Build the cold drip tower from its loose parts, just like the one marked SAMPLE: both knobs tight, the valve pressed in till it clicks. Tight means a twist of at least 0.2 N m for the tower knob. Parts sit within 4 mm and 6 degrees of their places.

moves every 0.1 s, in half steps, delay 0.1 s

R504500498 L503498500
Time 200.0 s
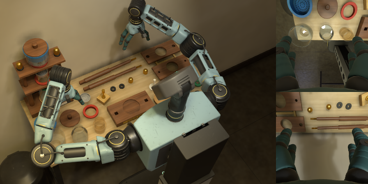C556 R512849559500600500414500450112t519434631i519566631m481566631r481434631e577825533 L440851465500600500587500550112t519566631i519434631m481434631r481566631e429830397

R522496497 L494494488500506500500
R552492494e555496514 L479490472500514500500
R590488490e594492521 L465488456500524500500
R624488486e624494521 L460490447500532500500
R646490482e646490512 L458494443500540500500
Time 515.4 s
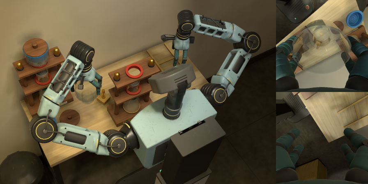C556 R561833526500600500499500600083t519450631i519549631m481549631r481451631e632806524 L463820471500600500401500513088t519551631i519448632m481448631r481550632e431801412

L573372542503524499500e596380533
L574374543503524499500e614382527
L578378545503528499500e633386522
L588394551502532501500e640402531
L600418558503536502500e635426546
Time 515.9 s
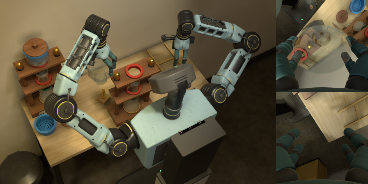C556 R561833526500600500499500600083t519450631i519549631m481549631r481451631e632807524 L477796480500600499404501529088t519551631i519448632m481448631r481550632e450778420

L608460565503536502500
L611508567504536500500e562490576
L605552566503534499500e529510577
L597582559501530498500i501531499m501531499r501469498
L585594549501528498500
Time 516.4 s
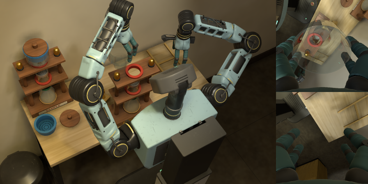C556 R561834526500600500499500600083t519450631i519549631m481549631r481451631e632807524 L495788491499600499413500549088t519551631i519448632m481448631r481550632e468769431

L574592541501524498500
L555574530501518498500
L532546516
L515522506
hold
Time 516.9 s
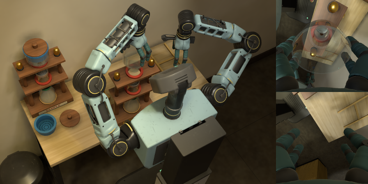C556 R561834526500600500499500600083t519450631i519549631m481549631r481451631e632807524 L511805501499600499422500563088t519551631i519447632m481448631r481550632e470773441

hold
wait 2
Li501531499m501531499r501469498
Li501531499m501531499r501469498
R498498496 L496500495i501531499m501531499r501469498
Li501531499m501531499r501469498
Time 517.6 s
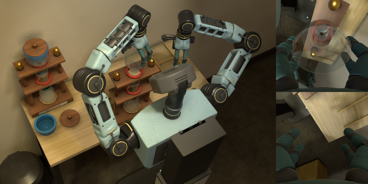C556 R561834526500600500499500600083t519450631i519549631m481549631r481451631e632807524 L511806501500600499423500564088t519551631i519447632m481448631r481550632e470773441

hold
hold
hold
L499504497502500501500e503496495
L501508498i501531499m501531499r501469498
L499514497i501531499m501531499r501469498
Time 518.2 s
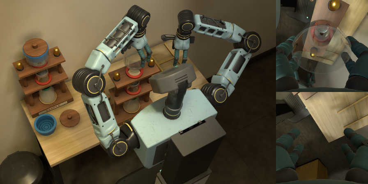C556 R561833526500600500499500600083t519450631i519549631m481549631r481451631e632806524 L511807501500600500423500564088t519551631i519447632m481448631r481550632e469773441

L500516496i501531499m501531499r501469498
L499518497i501531499m501531499r501469498
L499520497t499478500i501531499m501531499r501469498
L499524497i501531499m501531499r501469498
L499530495i501531499m501531499r501469498
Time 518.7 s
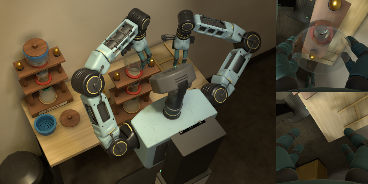C556 R561833526500600500499500600083t519450631i519549631m481549631r481451631e632806524 L511810501499600500423499564088t519551631i519447632m481448631r481550632e468773441

L499532495i501531499m501531499r501469498
L498534496i501531499m501531499r501469498e492504498
L499530497i501531499m501531499r501469498
L499524497i501531499m501531499r501470498
Li501531499m501531499r501470498
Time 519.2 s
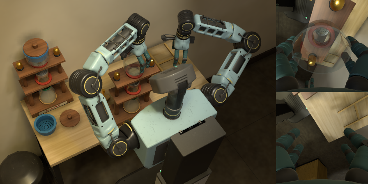C556 R561833526500600500499500600083t519450631i519549631m481549631r481451631e632807524 L511817501499600500423500564088t519551631i519447632m481448631r481550632e466774440

Li501531499m501531499r501470498
Li501531499m501531499r501470498
Li501530499m501531499r501470498
Li502530499m501531499r501470498
Li502530499m502531499r502470498
L499500497t499484501i501523501m501523501r501477500
Lt500495501i500508501m500508501r500492501
Lt500501500i500499500m500499500r500501500
Lt500503500i500497500m500497500r500503500
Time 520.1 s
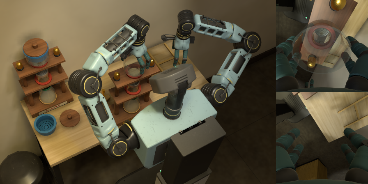C556 R561833526500600500499500600083t519450631i519549631m481549631r481451631e632807524 L511818501499600500423499564089t519552631i519447631m481447631r481550632e466774440

L500498496t500505500i500495500m500495500r500505500
Lt500510500i500490500m500490500r500510500
Lm500491500r500510500
Lt500504500i500497500m500497500r500506499
Li500501500
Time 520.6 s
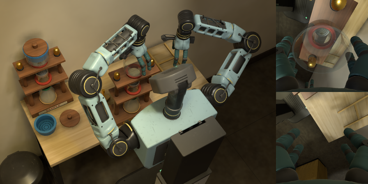C556 R561833526500600500499500600083t519450631i519549631m481549631r481451631e632807524 L511818501499600500423499564111t519563631i519436631m481436631r481562632e466774440

hold
L499496497
L499478497
L497454498502502501500
L482424503502508501500e515492502
L463406508500516500500e515494506
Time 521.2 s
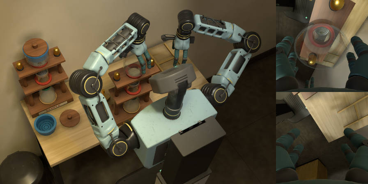C556 R561833526500600500499500600083t519450631i519549631m481549631r481451631e632807524 L511814501499600500423499564109t519563631i519438631m481438631r481562631e467774441

L433410519500526500500e505502512
L409430528500534500500e493514519
L397460533500540500500e482522519
L395484534500546500500e475526520
L393506533500548500500e466528519
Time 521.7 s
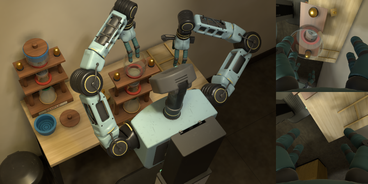C556 R561833526500600500499500600083t519450631i519549631m481549631r481451631e632806524 L497800507500600500437500578109t519563631i519438631m481438631r481562631e467775442

L392522534502550501500e459532518
L395548534502550501500e452538514
L403572531502550501500e447544508
L419600524501546503500e439548501
L438620519501542503500e438550496
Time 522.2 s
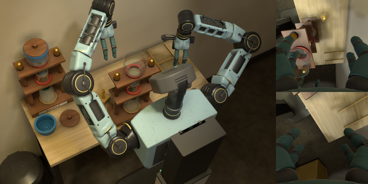C556 R561833526500600500499500600083t519450631i519549631m481549631r481451631e632807524 L478808514501600500466500594109t519563631i519438631m481438631r481562631e459781445

L459634511502536501500e440550493
L475640504500532500500e444550493
L488644500500528500500e450550494
L495644497500526500500e457550498
L499644497500524500500e462552501
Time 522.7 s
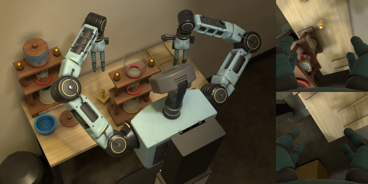C556 R561833526500600500499500600083t519450631i519549631m481549631r481451631e632806524 L471834516500600500489500599109t519563631i519438631m481438631r481562631e447791444

L500644496501524498500e467552504
L500644496501522498500e472552509
L500646496501522498500e475554511
L500644496500522500500e479556516
L500642496500522500500e484556519
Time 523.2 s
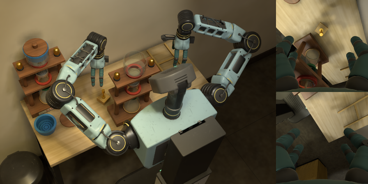C556 R561833526500600500499500600083t519450631i519549631m481549631r481451631e632806524 L470862516500600500505500600109t519563631i519438631m481438631r481562631e441801445

L499626497502520501500e490548517
L499606497503518499500
L499570497
L500538496
hold
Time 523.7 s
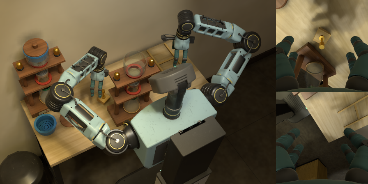C556 R561833526500600500499500600083t519450631i519549631m481549631r481451631e632806524 L470883516500600500516500599109t519563631i519438631m481438631r481562631e439810448

hold
L501500498
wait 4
L501498498
hold
hold
Lt499488500i500511500m500511500r500487500
hold
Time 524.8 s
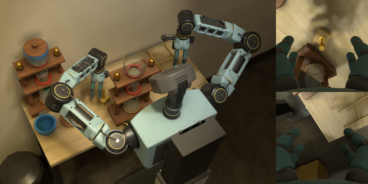C556 R561833526500600500499500600083t519450631i519549631m481549631r481451631e632806524 L471885516501600500517499599109t519563631i519438631m481438631r481562631e439811448

Lt500488500i500511500m500511500r500488500
Lt500489500i500510500m500510500r500488500
Lt500488500i500511500m500511500r500488500
Lt500488500i500511500m500510500r500488500
Lt500488500i500511500m500510500r500488500
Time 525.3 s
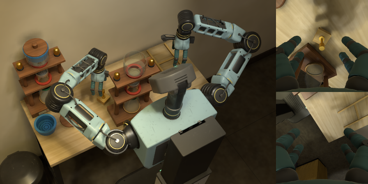C556 R561833526500600500499500600083t519450631i519549631m481549631r481451631e632806524 L471885516501600500517499599077t518545631i519452632m481452632r481546631e439811448

Lt500488500i500511500m500511500r500488500
Lt500488500i500511500m500511500r500488500
Lt500495500i500512500m500512500r500495500
Lt500496500i500506500m500506500r500495500
Li500506500m500506500r500496500
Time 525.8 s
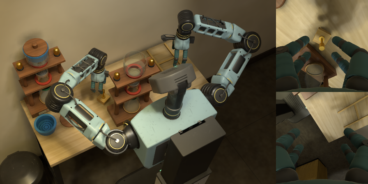C556 R561833526500600500499500600083t519450631i519549631m481549631r481451631e632806524 L471885516501600500517499599042t518527631i519468632m481468632r481529631e439811448

Lt500496499i500505499m500505499r500495499
Lt500492498i500512497m500511497r500489497
L501508498t501500500i500501500m500502500r500499500
L501522498499502502500t500502500i500498500m500499500
L501536498t500504501
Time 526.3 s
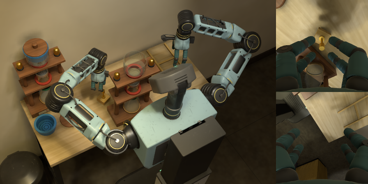C556 R561833526500600500499500600083t519450631i519549631m481549631r481451631e632806524 L471885516501600500517499599024t518520630i519480630m481479630r481520630e439811448

L501544498
L501540498
L501526498
hold
hold
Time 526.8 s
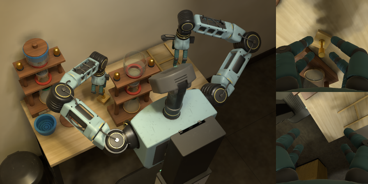C556 R561833526500600500499500600083t519450631i519549631m481549631r481451631e632806524 L471892516500600500518500598032t519524631i519476631m481476631r481523631e439814450

hold
hold
Lt500519500i500487501m500506501r500494501
Lt500524501i500486501m500507500r500492500
Lt500520501i500486501m500508500r500492500
Lt500513501i500488500m500509499r500491499
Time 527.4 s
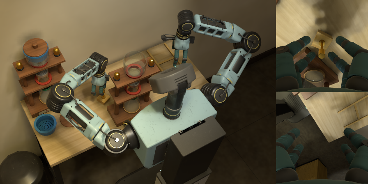C556 R561833526500600500499500600083t519450631i519549631m481549631r481451631e632806524 L471893516500600500518500598056t519539632i519467632m481480631r481520632e439814450

Lt500510500i500490500m500509499r500491498
Lt500510500i500492500m500509499r500491498
Lt500510499i500494500m500509498r500490497
Lt500509499i500495500m500510497
Lt500508499i500495501
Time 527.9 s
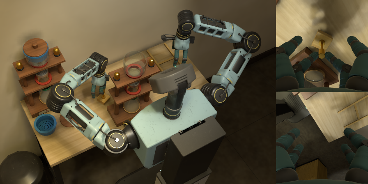C556 R561833526500600500499500600083t519450631i519549631m481549631r481451631e632806524 L471893516500600500518500598086t519557633i519454632m481486632r481514631e439814450

hold
Li500496500
Li500495500
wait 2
L501476498i500494500
L501448498500498500500i500494500e504474493
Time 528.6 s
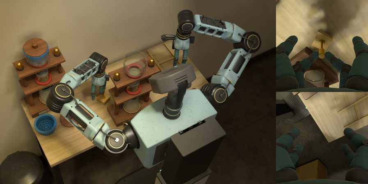C556 R561833526500600500499500600083t519450631i519549631m481549631r481451631e632806524 L471893516500600500518500598106t519566631i519445633m481486632r481513632e439814450

L503408499500488500500i500493499e505458487
R500498496 L506378501500476500500i500493499e511446485
L510360503500466500500e516442488
L510352503500462500500i500497499e519442490
L510350506498458499500e526442495
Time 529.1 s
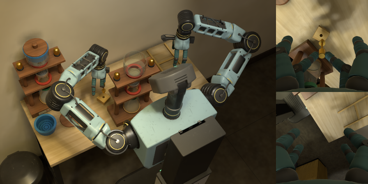C556 R561833526500600500499500600083t519450631i519549631m481549631r481451631e632806524 L472876516500600500508500600112t519566631i519435632m481486632r481513632e440807448

L510348506498458499500e530444497
L511348504498456499500e535444500
L511348504500456500500e540446503
L511348504500456500500e545446506
L511348504500456500500e552448510
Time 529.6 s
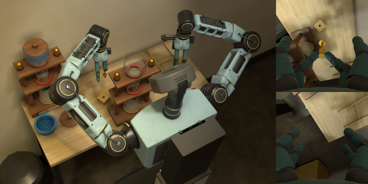C556 R561833526500600500499500600083t519450631i519549631m481549631r481451631e632806524 L473847518500600500480500598112t519566631i519434631m481486632r481513632e445795447

L511348504500458500500e559450514
L512350503500456500500e566452518
L512350500500454500500e573456522
L514350492500450500500e577458522
L516354477500440500500e578456513
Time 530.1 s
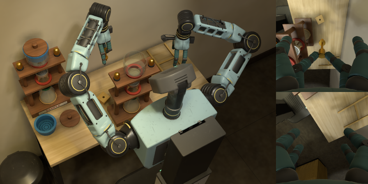C556 R561833526500600500499500600083t519450631i519549631m481549631r481451631e632806524 L475818519500600500452500588112t519566631i519434631m481486632r481513632e456786448

L521362457499428502500e588442489
L522380430499414502500e576432454
L526398404499402502500e557428422
L527424382500396500500e513442399
L530450369500392500500e483460390
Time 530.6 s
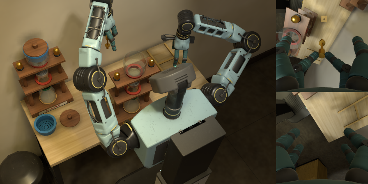C556 R561833526500600500499500600083t519450631i519549631m481549631r481451631e632806524 L479792511500600499416500554112t519566631i519434631m481486632r481513632e471774444

L534470374501390498500e470476397
L542480388498390499500e476486414
L555484414498388499500e492490442
L569484441498388499500e509490468
L585486478498388499500e530488504
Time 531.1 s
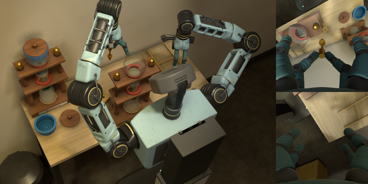C556 R561833525500600500499500600083t519450631i519549631m481549631r481451631e632806524 L487785489500600501401500483112t519566631i519434631m481486632r481513632e468768425

L598486511498390499500e554488534
L606488541498390499500
L607494558499392497500
R501500498 L601506566501398498500
L590524564501410498500e560516572
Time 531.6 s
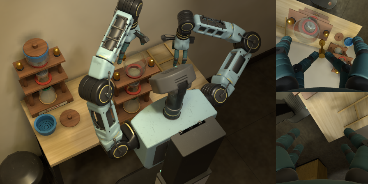C556 R561833526500600500499500600083t519450631i519549631m481549631r481451631e632806524 L505782490499600499439499421112t519566631i519434631m481486632r481513632e479766430

L559562550501430498500e503520555
L527600532501450498500e447524536
L505630515e411530522
L496640502e400540525
L498632496e410542526
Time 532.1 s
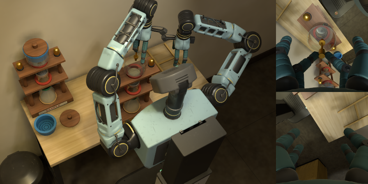C556 R561834526500600500499500600083t519450631i519549631m481549631r481451631e632806524 L516795500499600499482499402112t519566631i519434631m481486632r481513632e480769439

L500614496
L502576497501500498500
hold
L500516496
hold
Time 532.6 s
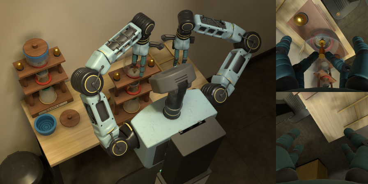C556 R561833526500600500499500600083t519450631i519549631m481549631r481451631e632806524 L516815500500600500483500401112t519566631i519434631m481486632r481513632e467775443

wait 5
L498498496
hold
hold
L498502496502500501500
L496504495503500502500
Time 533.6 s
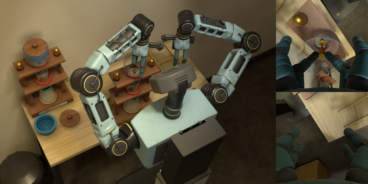C556 R561833526500600500499500600083t519450631i519549631m481549631r481451631e632806524 L516816500500600500483500401112t519566631i519434631m481486632r481513632e467775443

L496510495
L498514496
L499520497
L499520497
L499516497
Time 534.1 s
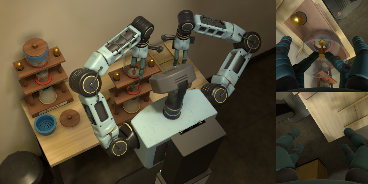C556 R561833526500600500499500600083t519450631i519549631m481549631r481451631e632806524 L515819500499600501483501401112t519566631i519434631m481486632r481513632e466775442

hold
hold
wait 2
Lm500495500r500508500
Lm500492500r500509500
Lm500490500r500509499
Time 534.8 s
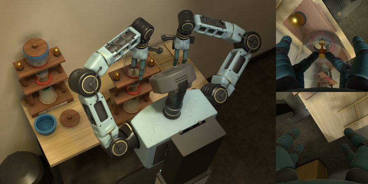C556 R561833526500600500499500600083t519450631i519549631m481549631r481451631e632806524 L515820500499600501483501401112t519566631i519434631m481486632r481515632e465776443

Lm500497500r500507499
Lm500501500r500502500
Lm500503501r500501502
Lm500504501r500498502
Lr500494502
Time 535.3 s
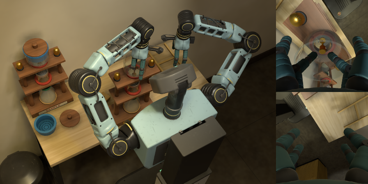C556 R561833526500600500499500600083t519450631i519549631m481549631r481451631e632806524 L515820500499600501483501401112t519566631i519434631m481482632r481520631e465776443

Lm500501500r500496501
Lm500498500r500499500
Lm500497499r500501499
hold
Lr500501499
Lr500501499
Lm500508500r500492499
Lm500511499r500489499
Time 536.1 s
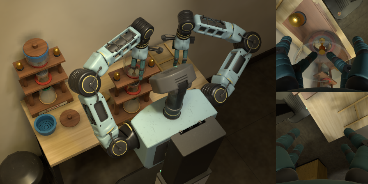C556 R561833526500600500499500600083t519450631i519549631m481549631r481451631e632806524 L515820500499600501483501401112t519566631i519434631m481482631r481518632e465776443

Lr500490499
hold
hold
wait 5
L499502497
L499506497
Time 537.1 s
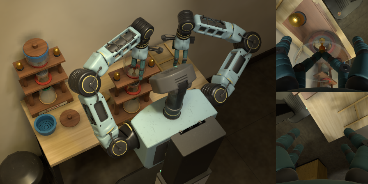C556 R561833526500600500499500600083t519450631i519549631m481549631r481451631e632806524 L515820500499600501483501401112t519566631i519434631m481492631r481507631e465776443

L499508497
L499510497
L499510497m500502499
L499510497r500497499
Lm500504498r500497498
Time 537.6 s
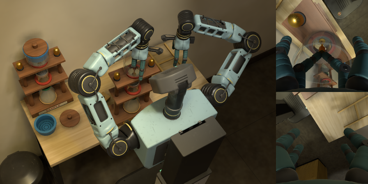C556 R561833526500600500499500600083t519450631i519549631m481549631r481451631e632806524 L515821500499600501483501401112t519566631i519434631m481492631r481507630e465776443

Lm500505498r500496498
Lm500506498r500495498
Lm500507498r500494499
Lm500508498r500492499
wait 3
L498486499
L497458498e510492494
L489418496e516486488
